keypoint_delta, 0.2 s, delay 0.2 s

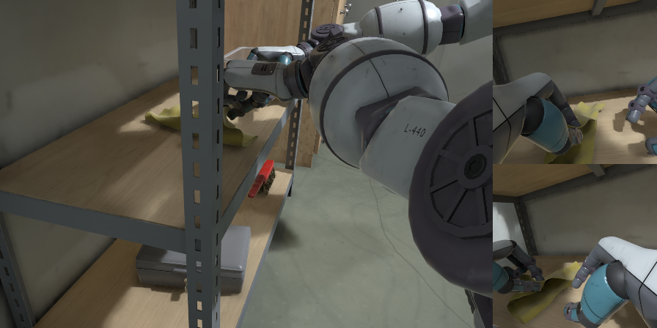R 27 247 835, -36 66 -66, -93 -31 19, 15, tips 21 33 153, 23 83 155, 9 54 93. L -23 251 730, -35 81 48, 91 42 -3, 0, tips 21 -51 152, 25 -67 153, 9 -55 79. Camera 757, 2 45 89, 100 -4 0

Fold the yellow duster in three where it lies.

R504499506496498501504501499t500500500i500500500m500500500 L527513524474504474476501474t502489496i502509496m500500500
